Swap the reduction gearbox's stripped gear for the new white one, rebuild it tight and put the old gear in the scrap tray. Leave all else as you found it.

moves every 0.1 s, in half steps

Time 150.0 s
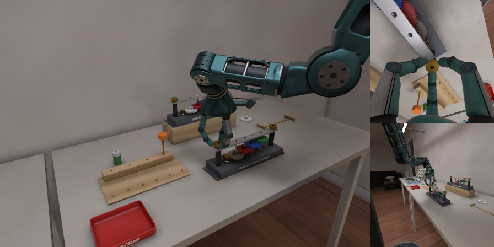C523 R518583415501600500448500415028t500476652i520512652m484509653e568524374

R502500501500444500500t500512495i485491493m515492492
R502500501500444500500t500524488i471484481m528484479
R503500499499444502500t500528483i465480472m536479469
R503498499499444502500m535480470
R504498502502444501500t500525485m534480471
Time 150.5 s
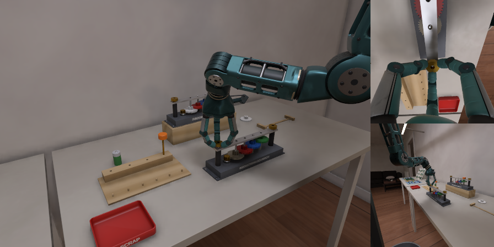C523 R518584415501600499498500400020t500482650i517510651m486508651e577526370

R504498502502442501500
R504498502500444500500
R504498502499444502500
R503498503499444502500
R503498503500444500500
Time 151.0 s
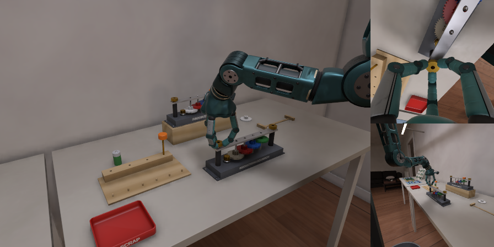C523 R518584415501600499549499413019t500482650i517510651m486508651e584527368

R503498503502444501500
R503498503501456503500
R502496505
R502498505500494500500
hold
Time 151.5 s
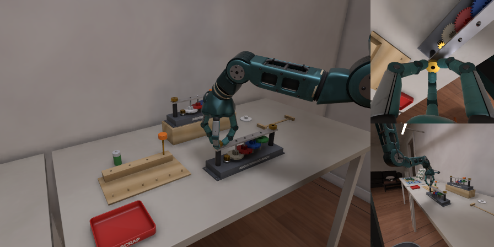C523 R518584415500600500570500428019t500482650i517510651m486508651e586528367

hold
Rt500513494i480489489m519489488
Rt500500499i499500500m501500500
Rt500499500i501500500m499500500
R500498504t500499500i501501500m499500500
Rt500499500i501501500m500500499
Rt500498500
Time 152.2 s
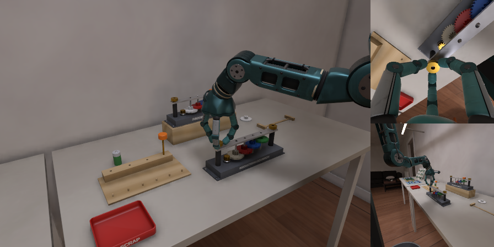C523 R518583415500600500570500428025t500480650i519511652m482510653e586528367

hold
Rt500501500
R502500501500522500500
R502500501500556500500m502499499
R500500500500580500500m502499498
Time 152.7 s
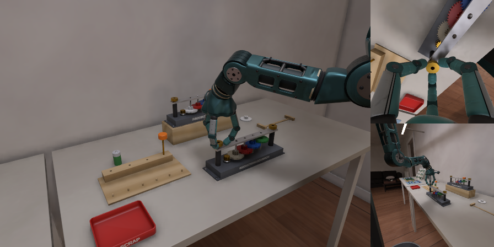C523 R518583415500600500548500412026t500480650i520511652m482510652e585527367

R498500499500590500500m503499498
R498500499500592500500t500501499
R498500499500590500500
R499500502500590500500
R500500500501590498500m502499500
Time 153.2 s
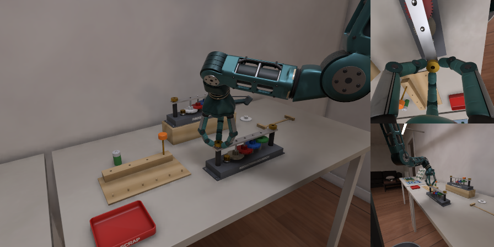C523 R518584415500600500465500406025t500479650i520512652m484509651e574525371

R501500498499590497500t500502499m500500501
R500500500498590499500
R500500500500570500500
R500500500501534498500
Rt500502500
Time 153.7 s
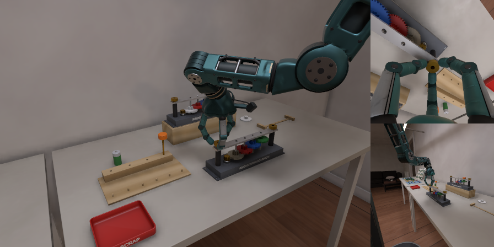C523 R518584415501600501420501440025t500480650i520512652m483510652e564522376

Rt500503500
Rt500494503i497498501m503498501
hold
R499500497499488502500i497498500m499501500
R501500498499466502500t500505499i494496497m507496497
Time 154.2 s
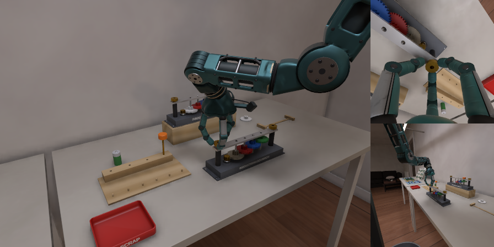C523 R518584415500600500424500434027t500474653i518510653m483510653e564522376

R502500501500448500500t500518492i479488487m522488486
R502500501500444500500t500528485i468482476m533481474
R504498502500444500500t500528483i465480471m536479469
R504498502500444500500t500527484i466481473m534480472
R503498503502444501500
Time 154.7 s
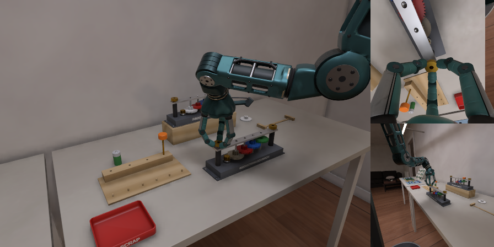C523 R518584414501600499467500406019t500480651i515509651m487508651e572525372

R503496503502444501500
R503496503502442501500
R502498505500442500500
R502498505500444500500
R502496505501444503500
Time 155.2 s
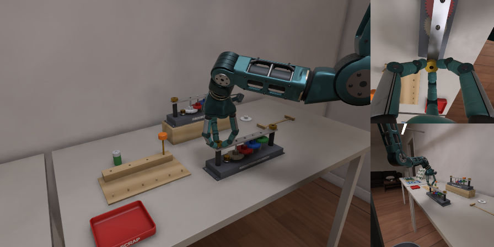C523 R518584414501600500519499402019t500480651i515509651m487508651e580527369

R502496505501444503500
R499496506502444501500
R499496506500444500500
R499496506499444502500
R498496506501456503500
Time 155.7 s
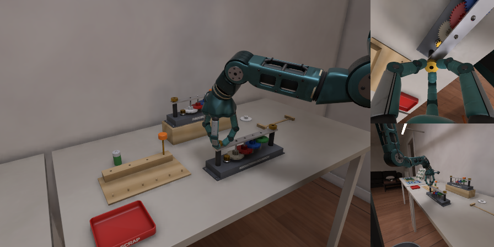C523 R519584414501600499565499424019t500480651i515509651m487508651e586528367

R498496506501478503500
hold
hold
R497496507502500501500t500521489i474485482m527485481
Rt500507497i490494495m510494495
Rt500499500i501500500m500500501
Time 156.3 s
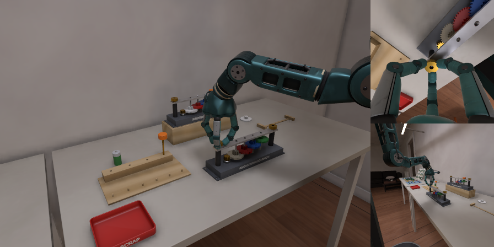C523 R519584414500600500569500428021t500479651i516509651m486508652e587528367

Rt500499500m499500500
Rt500498500i501501500m499500499
Rt500498500m500500499
R497500503i501501500m500500499
Rt500501500i501500499m501499499
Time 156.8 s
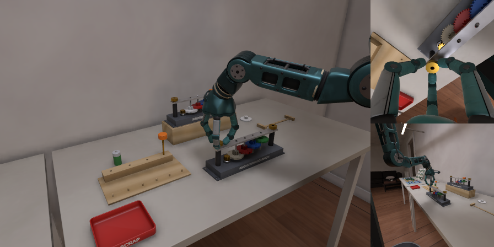C523 R518583415500600500569500428028t500476651i519511652m482510652e586528367

R497500501500506500500m502499498
R500500500500538500500
R501500498500572500500
R500500500500586500500m502499499
R500500500500590500500m502499499
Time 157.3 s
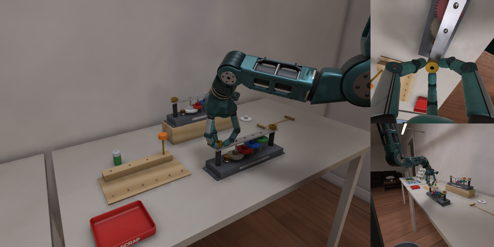C523 R518584415500600500524500403026t500478651i519511651m483510651e583527368

R500500500500590500500
R497500501500592500500
R499500502500590500500
R499500502499590497500
R500500500499590497500m502499500
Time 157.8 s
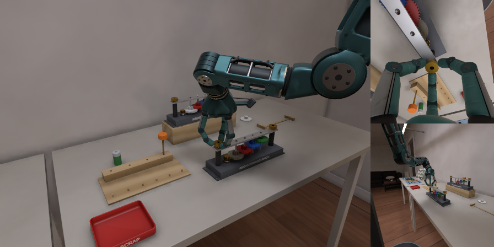C523 R518584415500600500443500418026t500478651i519511651m483510651e570524373

R500498500500584500500
R500500500500552500500
R502500501
R502500501498502499500
Rt500500501i501500502m499501501
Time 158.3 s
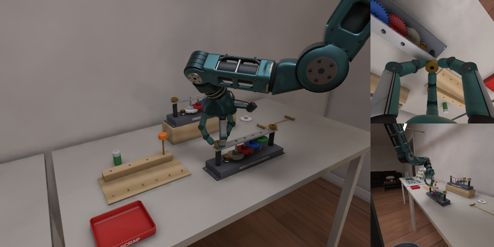C523 R518584415500600500420500440026t500478651i519511651m483510652e564522376

R501500498t500502501i499499501m498501501
R501500498500496500500t500503501i498499501
R500500500500476500500t500504500i496498500
R500500500500456500500t500512494i485491492m516491491
R498500499500446500500t500519489i476486484m526485484
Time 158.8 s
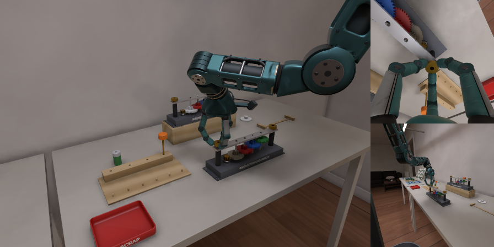C523 R518584415501600500435500424022t500481652i516509652m483510651e566523375

R498498499500444500500t500518490i478487485m523486486
R500498500500444500500t500520489i476486483m525486484
R500498500501444503500t500525486i472483479m529483480
R500496500501444503500
R499496502500444500500i472483479
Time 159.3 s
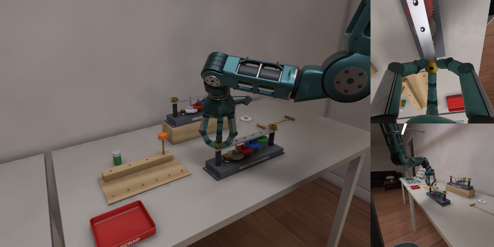C523 R518584415501600500483500402020t500481651i515509651m485509651e575526371

R499496502500444500500t500524486m528483480
R499496502499444502500i473483480m527484480
R499496502501444503500
R499496502501444503500
R497496501500444500500t500527484i470481476m531482476
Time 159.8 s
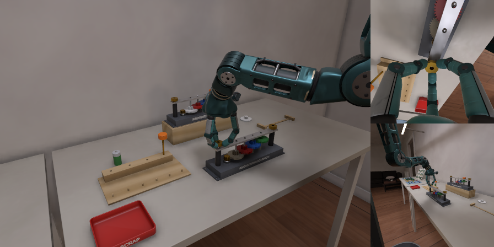C523 R519584415500600500535500406020t500481651i515509651m485509651e582527368

R497498501500444500500t500525485i471482478m529482478
R497498501499444502500t500528482i468480473m532480473
R497496501499448502500t500531480i465478469m535479469
R497496501502468501500t500533478i463477466m537478466
R497496501502488501500i463477466m537478466
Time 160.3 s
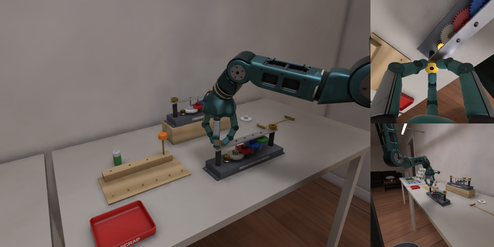C523 R519584415500600501569500428019t500481651i515509651m485509651e586528367

Ri463477466m537477466
Ri464477466m537478466
Rt500526485i471481477m530482477
Rt500509496i489493494m511493494
Rt500499500i500500501m500500501
Rt500499500i501500500m499500500
Rt500498499i501500499m499500499
